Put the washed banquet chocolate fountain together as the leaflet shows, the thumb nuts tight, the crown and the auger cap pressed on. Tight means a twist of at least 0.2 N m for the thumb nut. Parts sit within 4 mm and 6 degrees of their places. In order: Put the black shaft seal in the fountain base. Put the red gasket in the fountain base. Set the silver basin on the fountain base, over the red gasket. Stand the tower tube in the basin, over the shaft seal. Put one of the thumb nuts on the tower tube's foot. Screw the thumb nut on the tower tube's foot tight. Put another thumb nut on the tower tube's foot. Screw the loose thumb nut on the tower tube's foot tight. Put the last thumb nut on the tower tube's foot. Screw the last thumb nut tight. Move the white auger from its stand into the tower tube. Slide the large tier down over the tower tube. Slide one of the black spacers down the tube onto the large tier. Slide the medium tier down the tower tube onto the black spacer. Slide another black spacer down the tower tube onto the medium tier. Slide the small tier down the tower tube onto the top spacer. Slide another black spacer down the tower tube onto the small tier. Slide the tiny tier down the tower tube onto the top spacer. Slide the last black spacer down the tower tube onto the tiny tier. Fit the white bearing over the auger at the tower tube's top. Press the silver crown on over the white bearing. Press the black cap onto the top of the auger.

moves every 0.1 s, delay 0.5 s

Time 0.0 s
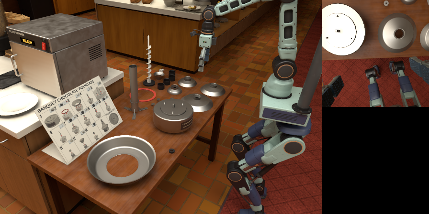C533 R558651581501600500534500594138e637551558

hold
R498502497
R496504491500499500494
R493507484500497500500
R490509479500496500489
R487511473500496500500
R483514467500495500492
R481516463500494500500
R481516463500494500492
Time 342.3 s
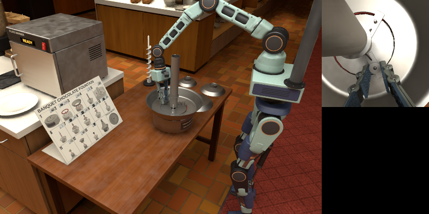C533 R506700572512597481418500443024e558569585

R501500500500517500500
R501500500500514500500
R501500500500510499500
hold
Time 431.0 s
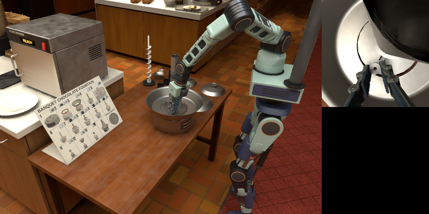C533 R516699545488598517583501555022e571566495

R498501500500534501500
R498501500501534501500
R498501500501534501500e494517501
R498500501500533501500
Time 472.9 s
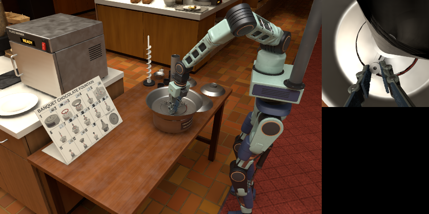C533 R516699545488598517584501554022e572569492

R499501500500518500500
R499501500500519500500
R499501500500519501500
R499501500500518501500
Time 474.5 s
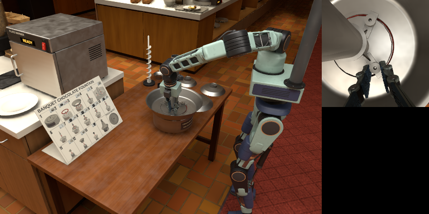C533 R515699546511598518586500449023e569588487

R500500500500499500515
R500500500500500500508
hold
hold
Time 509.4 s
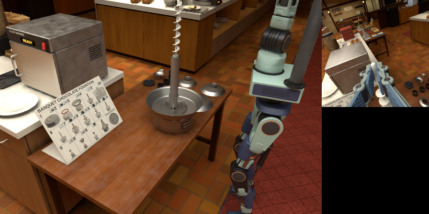C533 R518551559433531568572501570008e639514558

R501506500
R500505500
R500505500
R500505500
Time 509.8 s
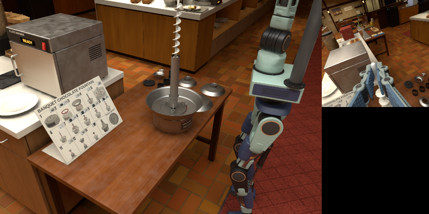C533 R518554559433531568572501570008e639514557

R500506500
R500506500
R500505500
R500505500
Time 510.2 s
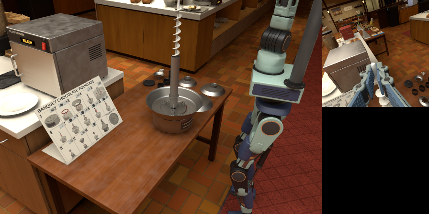C533 R518556559433531568572501570008e639514557

R500506500
R500506500
R500506500
R500506500
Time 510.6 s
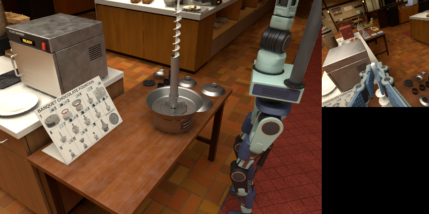C533 R518559559433531568572501570008e638514556

R500506500
R501505500
R501505500
R500506499
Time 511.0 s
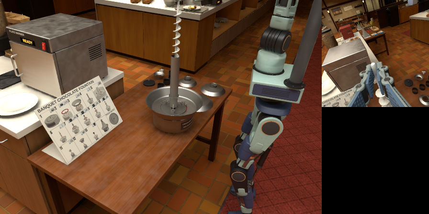C533 R518561559433531568572501570008e638514556

R500506499
R500506500
R500505500
R500505500
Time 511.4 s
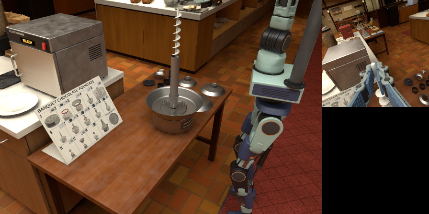C533 R519564560433531568572501570008e637514555

R500506500
R500506500
R500505500
R500505500
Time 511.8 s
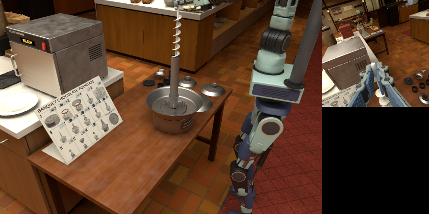C533 R519566559434531568572501570008e636514554

R500506500
R500506500
R500505500
R500505500
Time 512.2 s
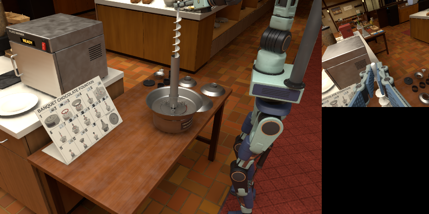C533 R518569559433531568572501570008e635514554

R500505500
R500506500
R500506500
R500505500
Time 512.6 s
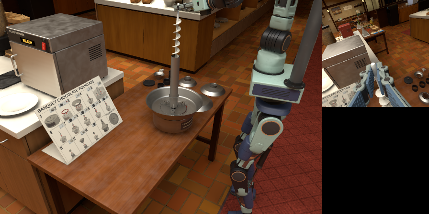C533 R518571559433531568572501570008e635514553

R500505500
R500506500
R500506500
R500506500
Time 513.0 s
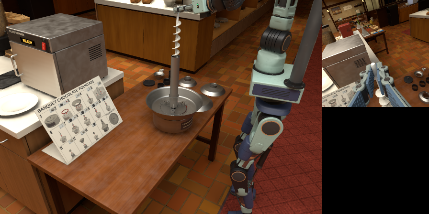C533 R518574560434531568572501570008e634513552

R501506500
R501506500
R500505500
R500505500
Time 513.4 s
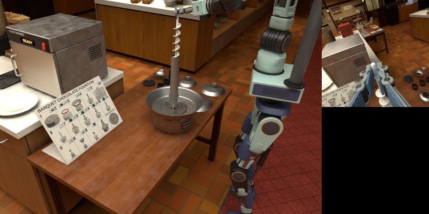C533 R518576559433531568572501570008e633513551

R500503500
R500501500
hold
hold
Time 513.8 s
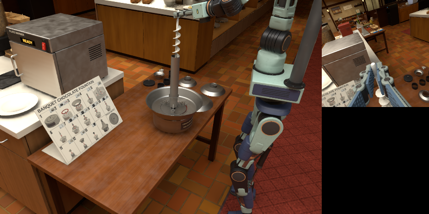C533 R518579559433531568572501570008e632513550

hold
hold
Re498500506
hold
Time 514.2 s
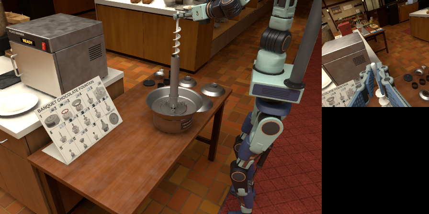C533 R518580559434531568572501570008e631513550

hold
R500500501500500500500e498500504
R500502500
R500505499
R501506500
R501506500
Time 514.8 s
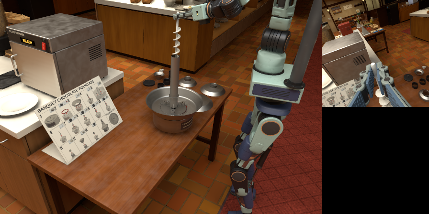C533 R518580560433531568572501570008e631514551

R500505500
R500505500
R500505500
R500505500
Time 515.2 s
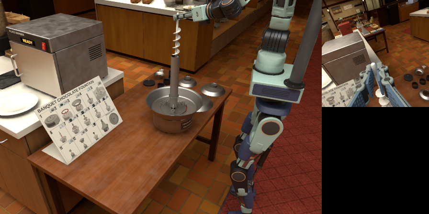C533 R518582559433531568571501570008e630514551

R500505500
R500506500
R500506500
R500505500
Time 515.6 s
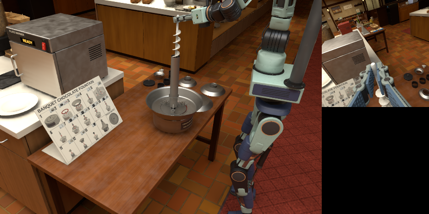C533 R519584559433531568571501570008e629514549

R500505500
R500506500
R500506500
R500505499
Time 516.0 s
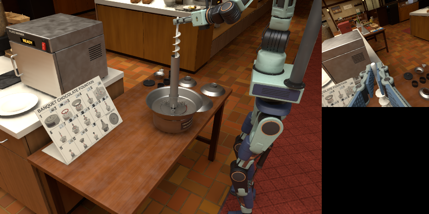C533 R518587560433531568571501570008e628514548

R500505500
R501506500
R501506500
R500505500
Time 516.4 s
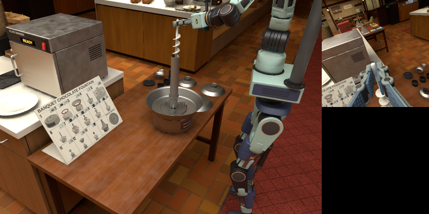C533 R518589560433531568571501570008e627514546

R500505500
R500506500
R500506500
R500505500
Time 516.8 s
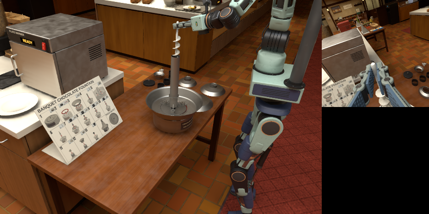C533 R519592559433531568571501570008e626514544

R500505500
R500506500
R500506500
R500506500
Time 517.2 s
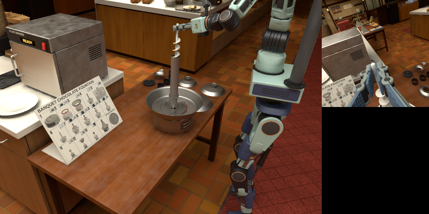C533 R518594559433531568571501570008e624514542

R500505500
R500505499
R501506499
R501506500
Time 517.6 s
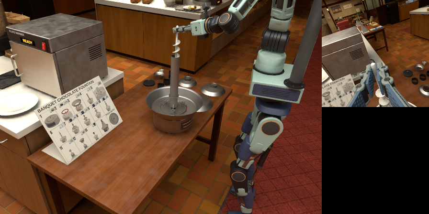C533 R518597560433531568571501570008e623514540

R500505500
R500505500
R500506500
R500506500
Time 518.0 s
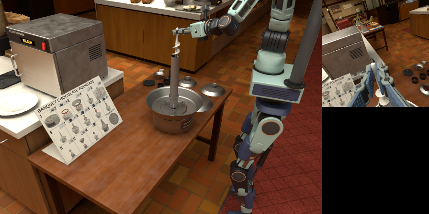C533 R519599559433531568571501570008e622515538

R500505500
R500505500
R500505500
R500505500
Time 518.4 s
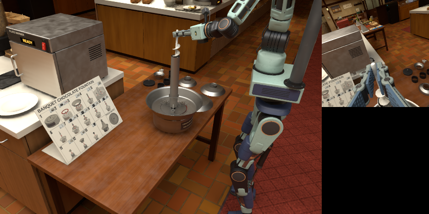C533 R519602559433531568571501570008e620515536

R500505500
R500506500
R500506500
R500505500
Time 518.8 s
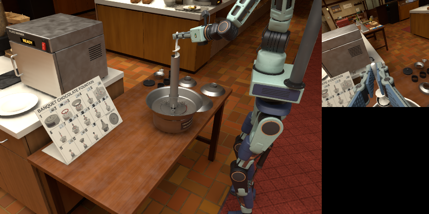C533 R518604559433531568571501570008e619516534

R500505500
R500506500
R500506500
R500505501e499502492
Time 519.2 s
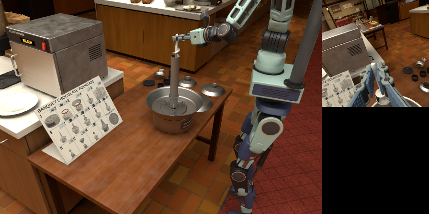C533 R518607559433531568571501570008e617517532

R501505501
R501506499
R500506499
R500506500
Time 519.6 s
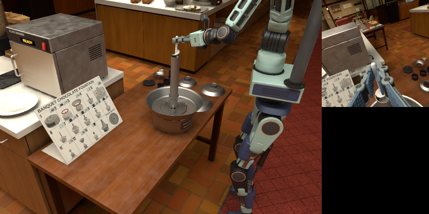C533 R518609559433531568571501570008e616517529

R500505500
R500505500
R500506500
R500506500
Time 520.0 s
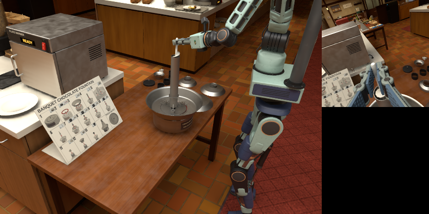C533 R519612559433531568571501570008e614518526

R500505500
R500505500
R500504500
R500503499
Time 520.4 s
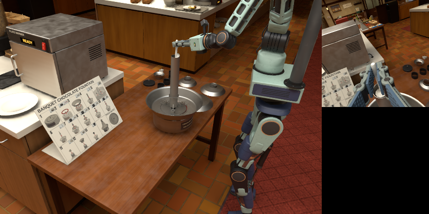C533 R519614560433531568571501570008e613519524

R500503499
R500503500
R500503500
R500503500
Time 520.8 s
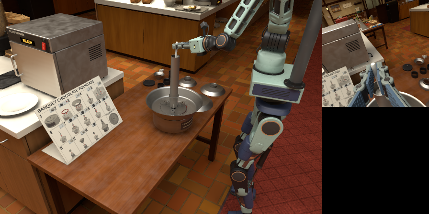C533 R518616560433531568571501570008e611520522

R500503500
R500503500
R500504500
R500504500
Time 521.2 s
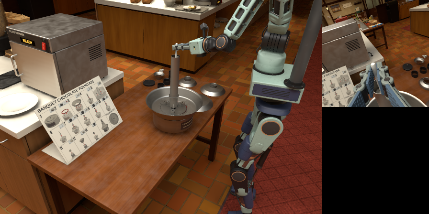C533 R518618559433531568571501570008e610521520

R500503500
R500502500
R500503500
R500503500
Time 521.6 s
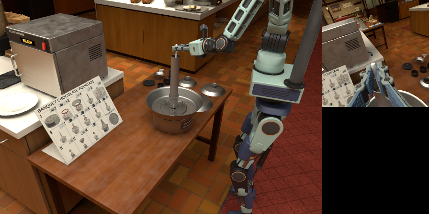C533 R518619559433531568571501570008e609522519

R500503500
R501503500
R500503500
R500503500
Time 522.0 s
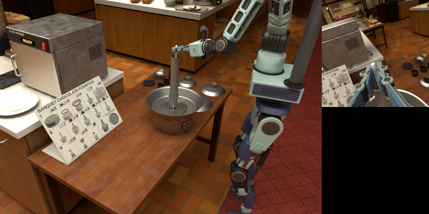C533 R518621559433531568571501570008e608523518

R500503500
R500504500
R500500500
hold
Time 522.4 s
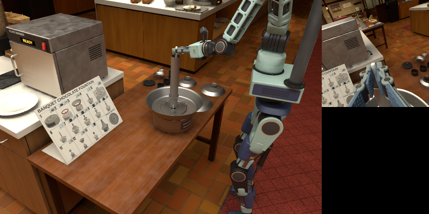C533 R518622559433531568571501570008e607523517

hold
R500500500
hold
hold
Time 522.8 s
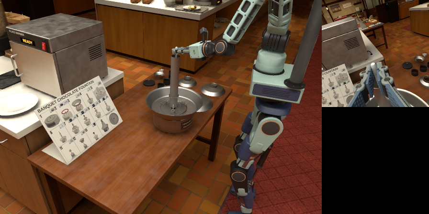C533 R519622559433531568571501570008e607524516

R500500500500500500524
hold
hold
hold
hold
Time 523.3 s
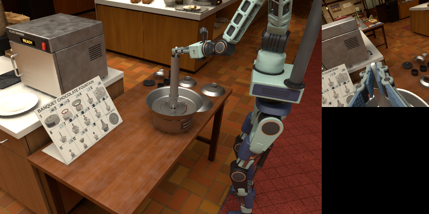C533 R518622559433531568571501570008e607523517

hold
hold
hold
R501496499500500500508
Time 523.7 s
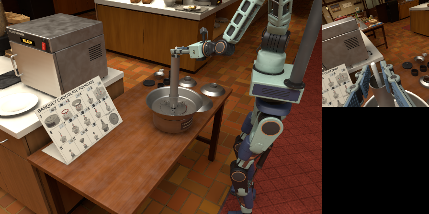C533 R518622559433531568571501570032e607523516

R501492499
R502487499
R502483499
R502479500
R502477503499500499520
R501481509499501499500
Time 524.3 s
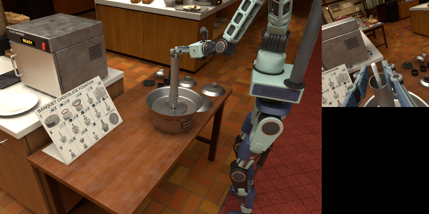C533 R519620559433531568571501570038e609522518

R499487516498502498500
R497493524497502497500
R497498531496502497500
R497503538495502496500
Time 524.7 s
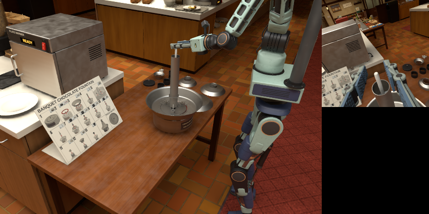C533 R520612559433533567571501570046e615518528

R496506541495503495500
R495507542495503495500
R495509541495503495512
R498513540494503495500
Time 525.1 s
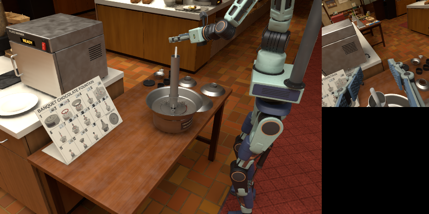C533 R519608569437538568573502568060e619515537

R501517537495503496500
R504522533495503497500
R507527528496503497500e478506489
R510532525496503497500
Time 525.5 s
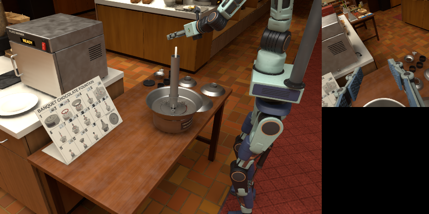C533 R517611588443548567577501564063e618515541

R512535521496503497500
R514537522496504497500
R513537521497503498500
R513538521497503498500
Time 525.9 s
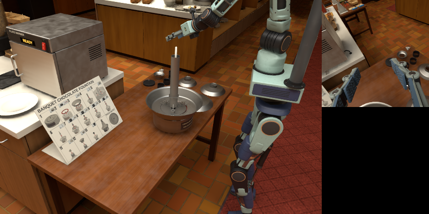C533 R518621603449556565580501561072e610517539

R513538521496503497500
R513537522496503497500
R512537522496503498500
R512537521496503498500
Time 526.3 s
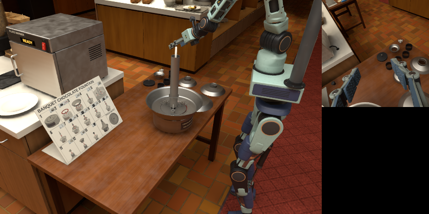C533 R524637612455561565582501557072e596522537

R512536519496503498500
R514535515496503498500
R516534510497502498500
R517532504498501498500
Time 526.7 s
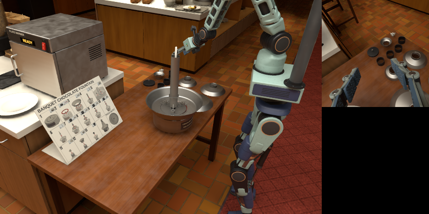C533 R529653622460566564585501552072e582530546

R519531499499501499500
R520530493
R521530488
R521530486
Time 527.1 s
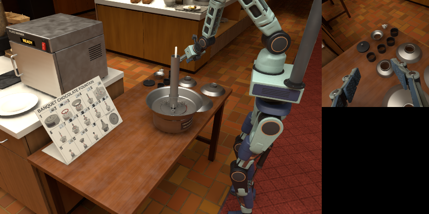C533 R535669629465570562587501548072e572538557

R521530486
R522530487
R521529487
R520529488
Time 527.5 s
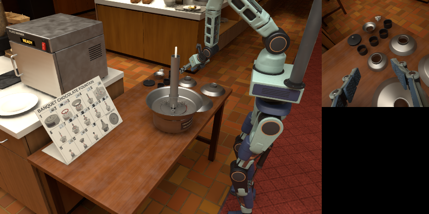C533 R544683626466571561588501548072e564548562

R517528489
R513527491
R510526493
R506521496
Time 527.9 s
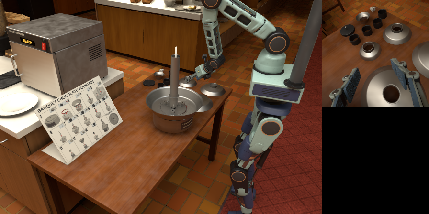C533 R553696620466571562588501548072e555563565

R503517498
R502512499
R501508500
R500504500
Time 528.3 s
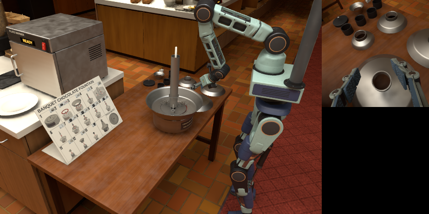C533 R559707616466571562588501548072e549578567

hold
hold
hold
R500501500500500500492
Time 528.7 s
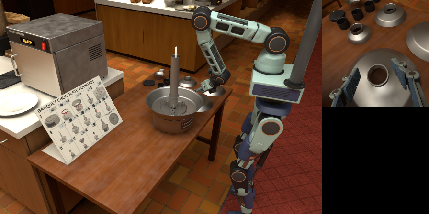C533 R560713615466571562588501548072e547585567

R500504500
R500505500
R500505500
R500506500
R500506499
